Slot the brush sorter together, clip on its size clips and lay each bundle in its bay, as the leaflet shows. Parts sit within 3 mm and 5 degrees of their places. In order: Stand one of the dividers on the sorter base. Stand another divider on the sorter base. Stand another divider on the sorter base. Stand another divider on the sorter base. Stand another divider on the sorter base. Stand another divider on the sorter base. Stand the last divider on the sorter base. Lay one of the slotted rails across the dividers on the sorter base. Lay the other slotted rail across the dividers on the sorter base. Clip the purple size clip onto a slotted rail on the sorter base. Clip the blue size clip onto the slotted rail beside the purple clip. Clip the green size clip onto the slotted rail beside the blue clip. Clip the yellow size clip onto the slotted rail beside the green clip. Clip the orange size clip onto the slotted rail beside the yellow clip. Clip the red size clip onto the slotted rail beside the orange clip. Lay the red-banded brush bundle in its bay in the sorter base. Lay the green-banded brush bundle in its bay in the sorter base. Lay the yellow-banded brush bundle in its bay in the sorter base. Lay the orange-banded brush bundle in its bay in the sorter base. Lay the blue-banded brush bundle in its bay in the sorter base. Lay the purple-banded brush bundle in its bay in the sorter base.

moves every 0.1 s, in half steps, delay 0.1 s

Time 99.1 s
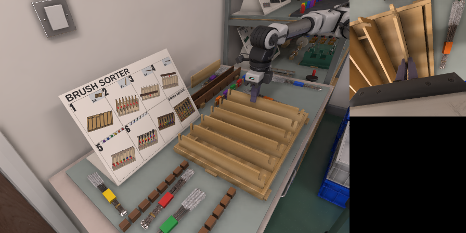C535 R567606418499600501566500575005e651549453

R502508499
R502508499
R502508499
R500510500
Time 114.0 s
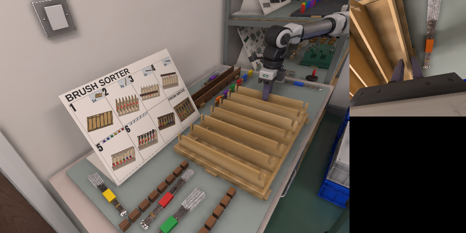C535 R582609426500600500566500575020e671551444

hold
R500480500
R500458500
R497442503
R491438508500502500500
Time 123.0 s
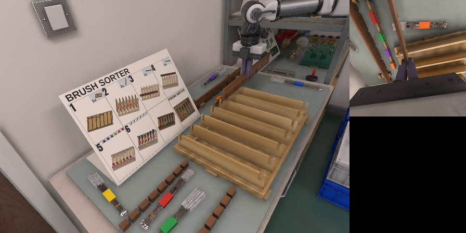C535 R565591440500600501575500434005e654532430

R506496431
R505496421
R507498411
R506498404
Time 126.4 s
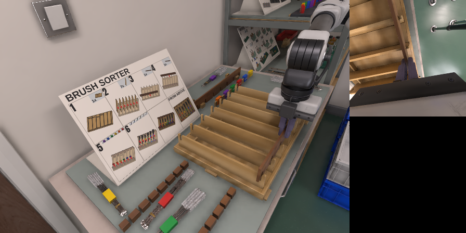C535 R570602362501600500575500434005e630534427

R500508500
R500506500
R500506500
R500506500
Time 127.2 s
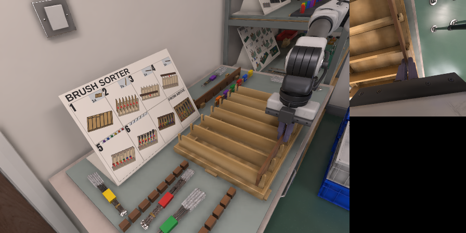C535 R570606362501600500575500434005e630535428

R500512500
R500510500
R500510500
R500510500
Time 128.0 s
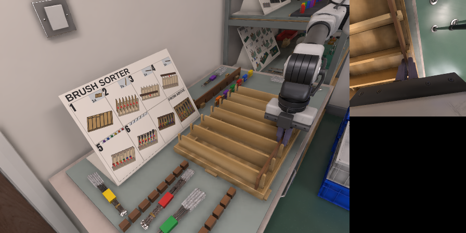C535 R570610362501600500575500434005e629537428

R500504500502500499515
hold
hold
hold
R500500500500500500500
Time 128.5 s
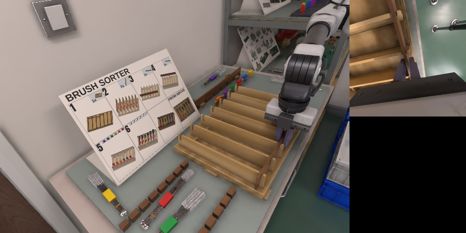C535 R570610362501600501575500434019e629537428

hold
hold
hold
R500480500
R500458500
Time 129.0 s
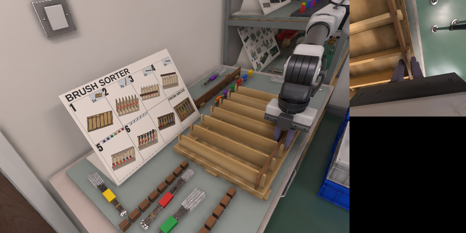C535 R570610362501600501575500434020e629537428

R498442504
R496436514
R489448545
R480468574
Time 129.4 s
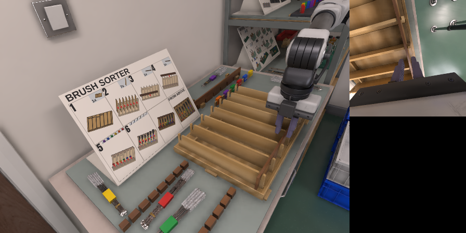C535 R569598364500600501575500434020e634532428

R473486593
R469496599
R469500601
R469500601
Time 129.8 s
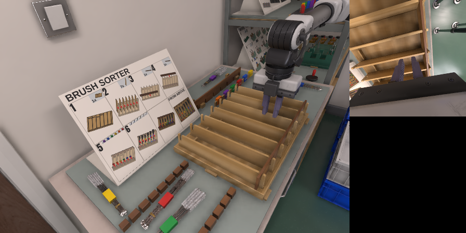C535 R563595384501600500575500434020e641534430

R472500602
R471500603501500502500
R469500601
R468500600501500502503
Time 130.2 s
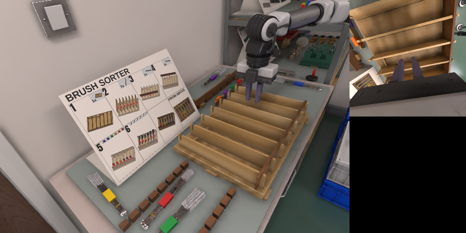C535 R558595403501600500575500434020e644536430

R468500600
R469498601
R471498603
R471500603501500502503
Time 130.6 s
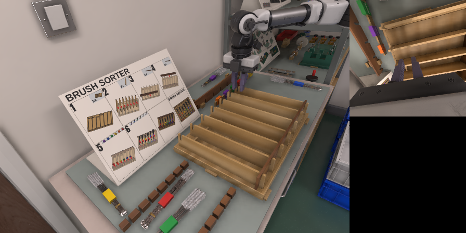C535 R551594425500600500575500434020e641538431

R469502601501500502495
R469500601
R469500599
R471502594
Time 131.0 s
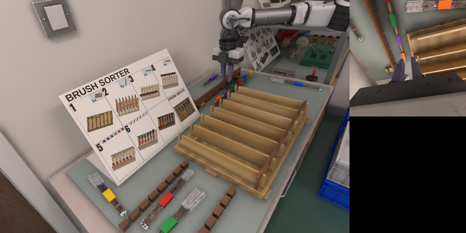C535 R545594447500600500575500434018e634540430

R475518578
R481536557
R488548532
R493548514
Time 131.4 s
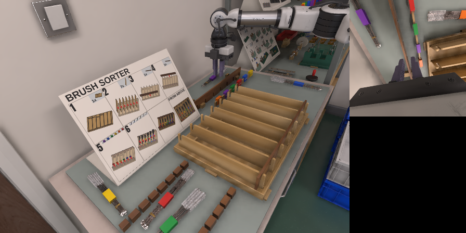C535 R540598463500600500575500434018e623544427

R498538504500500500500
R498526501
hold
hold
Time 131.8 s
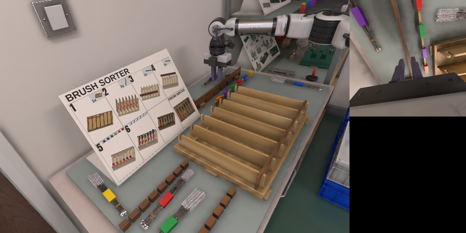C535 R540606465500600500575500434018e622548427

R500500500
hold
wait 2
R500508500
R497516500
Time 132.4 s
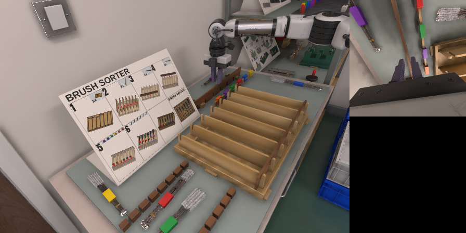C535 R540607465500600500575500434018e622549427

R497524500
R499528498
R500528500
R500524500
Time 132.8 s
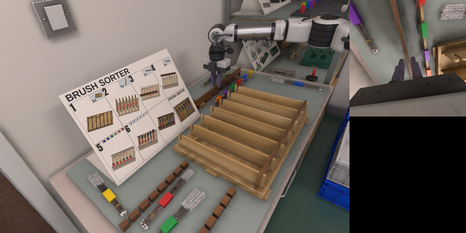C535 R539612465500600500575500434018e621551427

R500520500
R499514498
R500508500
hold
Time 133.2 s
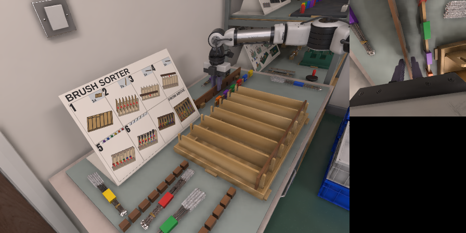C535 R539616465500600500575500434018e621553427

hold
R500500500500500500482
hold
hold
hold
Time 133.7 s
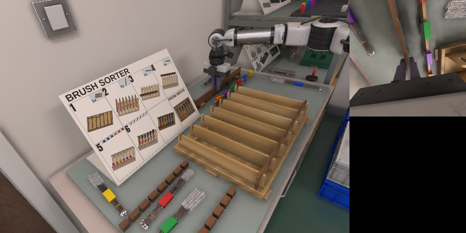C535 R539616465500600500575500434006e621553427

hold
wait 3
R500488500
R500474500
R500460500
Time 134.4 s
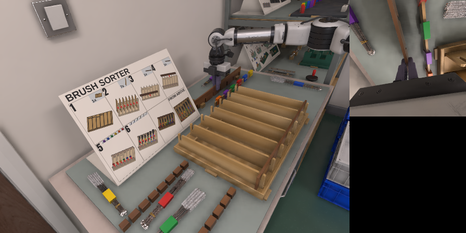C535 R539614465500600500575500434005e622552427

R500452500
R500440500
R502432499
R505426488
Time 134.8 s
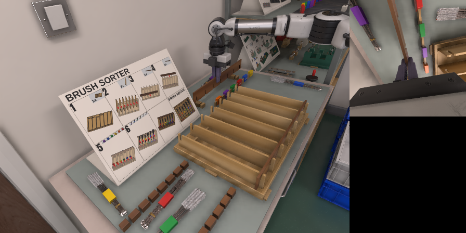C535 R539604465500600500575500434005e622548427

R508428469
R514452440
R517480413
R505496400
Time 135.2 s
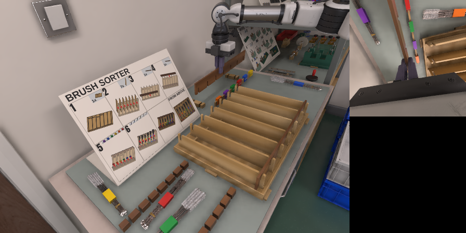C535 R541592456500600501575501434005e626540428

R487500397
R470500399e483502496
R460500402
R456502408
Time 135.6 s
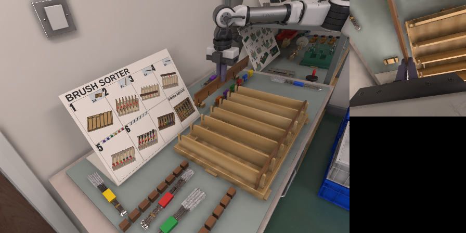C535 R538591434500600501575501434005e629539428

R455502412
R456502419
R458502425
R465502435
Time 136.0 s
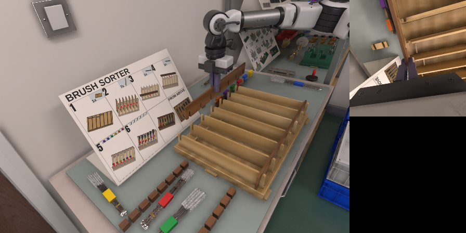C535 R529592416500600500575500434005e620538425

R470502444
R477508459
R484516469
R491520484
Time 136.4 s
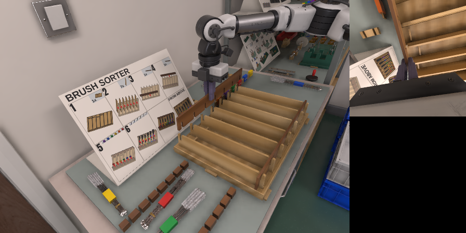C535 R523593406500600500575500434005e612538422

R496518493
R500510500
hold
hold
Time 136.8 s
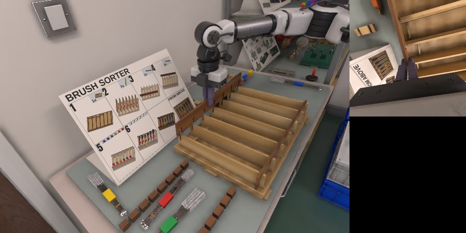C535 R522596404500600500575500434005e611540421

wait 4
R498500501
hold
hold
hold
R500502500
R499506498
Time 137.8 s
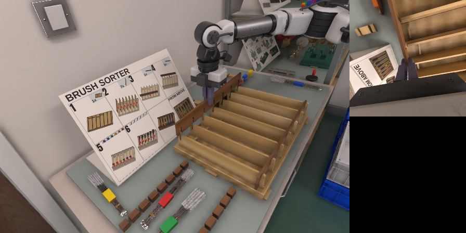C535 R522596404500600500575500434005e610540421

R499512498
R500514500
R500516500
R500516500
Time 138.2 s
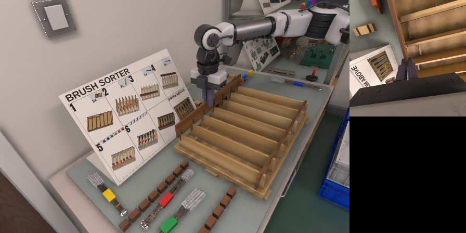C535 R521598404500600500575500434005e610541421

R500516500
R500514500
R500512500
R500510500
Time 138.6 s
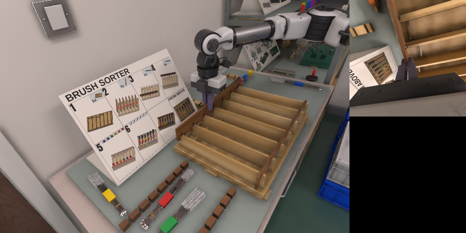C535 R521602404500600500575500434005e610543421

R500508500
R500506500
R500506500
R500508500
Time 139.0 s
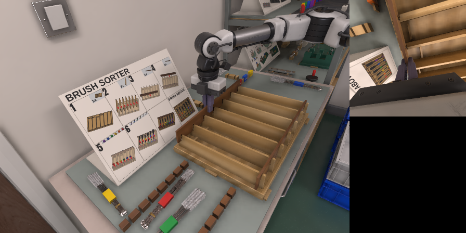C535 R521604404500600500575500434005e610544422

R502508499
R500514500
R500516500
R500512500
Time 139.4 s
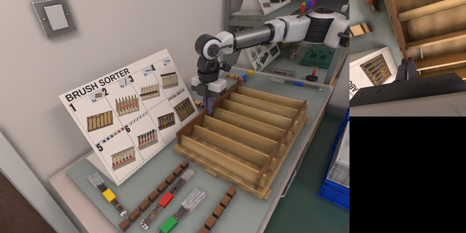C535 R522606404500600500575500434005e610545422

R500512500
R500512500
R500510500
R500508500
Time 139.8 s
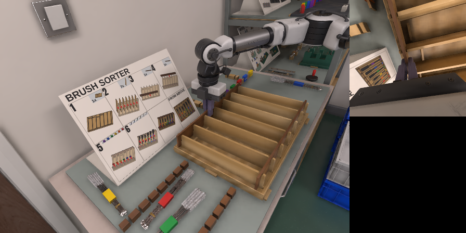C535 R522609404500600500575500434005e610546422

R500508500
R500506500
hold
hold
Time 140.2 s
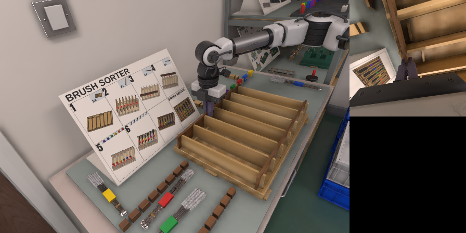C535 R522610404500600500575500434005e610547422

R500504500500500500515
hold
hold
hold
hold
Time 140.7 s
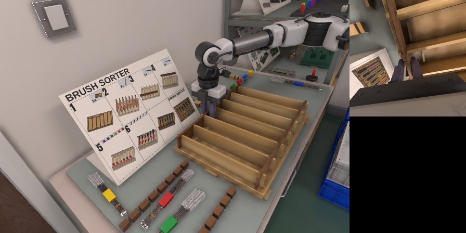C535 R522610404500600500575500434020e610547422

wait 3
R500480500
R501460502
R505444509
R510442518
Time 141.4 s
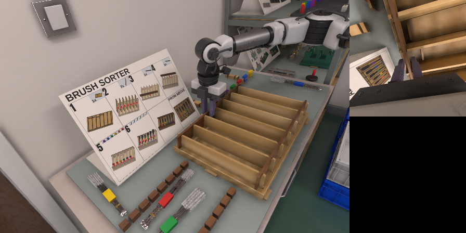C535 R522606404500600500575500434020e610545422

R523456544
R534474569499500498505
R543490585
R545498588500500500504
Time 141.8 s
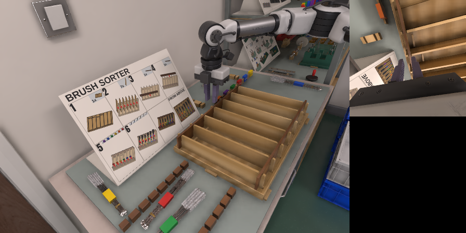C535 R527597415500600500575500434020e618541425

R547502590
R548500591501500502506
R548500591
R547502590
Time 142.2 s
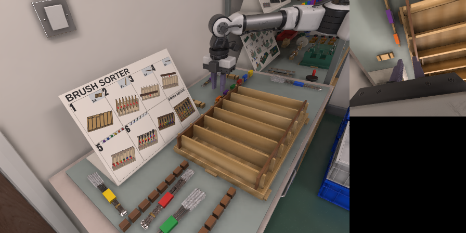C535 R536597432500600500575500434025e627541428

R544506587
R540512582
R531530563
R520548541
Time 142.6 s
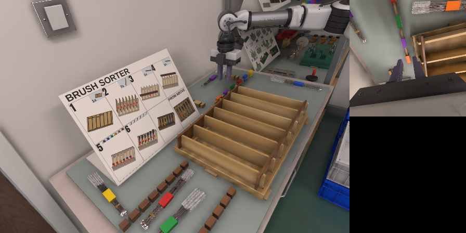C535 R545598451499600500575501434026e634542430

R510554521
R504548507
R500536500
R500524497
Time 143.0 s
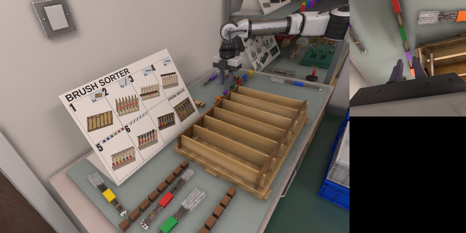C535 R548608456499600500575501434026e636548431

R500512497
hold
hold
R500510500
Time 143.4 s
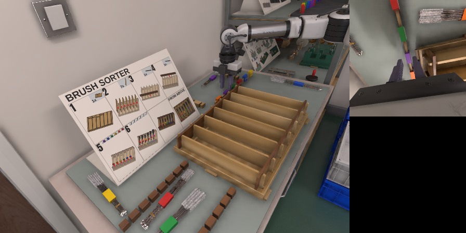C535 R548611456499600500575501434026e636549431

R502520499499500498500
R502526499
R502528499
R502526499
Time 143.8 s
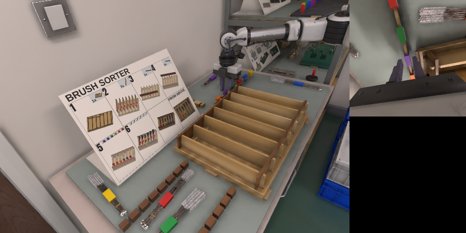C535 R549616456500600500575500434026e635551431

R500520500
hold
hold
R500500500500500500474
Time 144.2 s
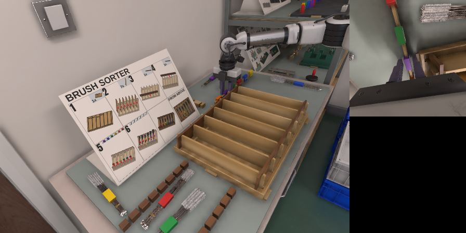C535 R549619456500600500575500434026e635553431

hold
hold
hold
hold
hold
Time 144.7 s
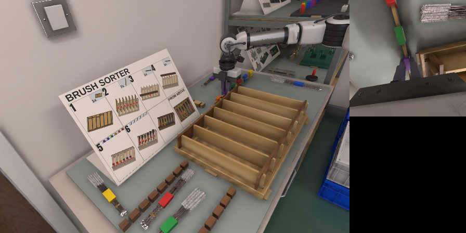C535 R549619456500600500575500434013e635553431

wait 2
R500488500
R500474500
R500460500
R500452500
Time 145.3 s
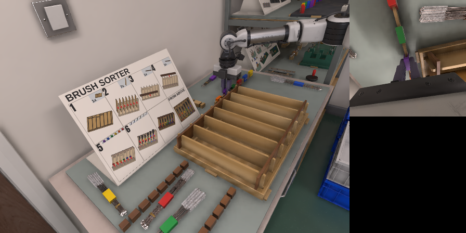C535 R549616456500600500575500434012e635552431

R500440500
R502430499
R511424491
R520426477
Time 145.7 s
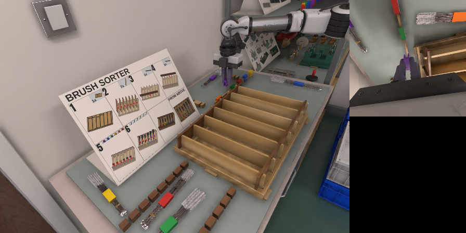C535 R549602455500600500575500434012e636545431

R543452455
R562480435
R570496425e583496504
R572500421
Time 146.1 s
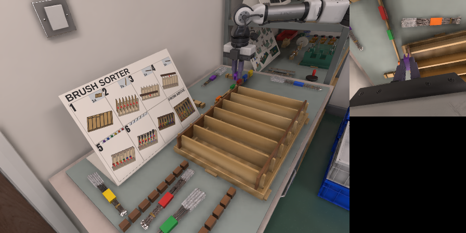C535 R559593445500600501575501434012e646539431

R571502420
R572500421
R572500421
R572500421
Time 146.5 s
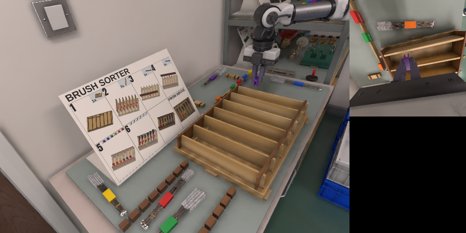C535 R574593428500600501575500434012e663538431

R572502421
R570504422
R566504429
R560502434
